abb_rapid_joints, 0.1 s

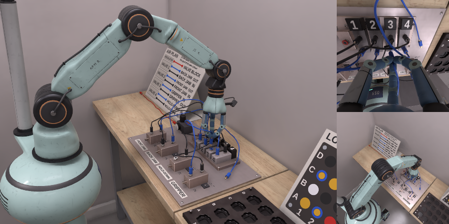R joints 19 40 84 -8 58 115, 506 -211 117, -15 -10 -98, -62 -76 17, 2, tips 0 -9 147, 8 5 147, -8 5 147. Torso joints 318. Camera -279 -1015 755, 53 73 -44, 81 -59 -2
MoveAbsJ [18.9,40.3,84.3,-7.9,58.2,115.3], vmax, fine, tool0;
g_MoveTo 2.3;
Set_thumb [0.0,-9.0,147.1];
Set_index [7.6,4.8,146.9];
Set_middle [-7.8,5.1,147.3];
Set_torso [318.3];

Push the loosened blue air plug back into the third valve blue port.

MoveAbsJ [17.9,40.5,84.8,-10.4,57.3,117.9], vmax, fine, tool0;
g_MoveTo 0.3;
Set_thumb [0.0,-7.7,146.6];
Set_index [7.0,4.4,146.2];
Set_middle [-6.6,4.1,146.6];
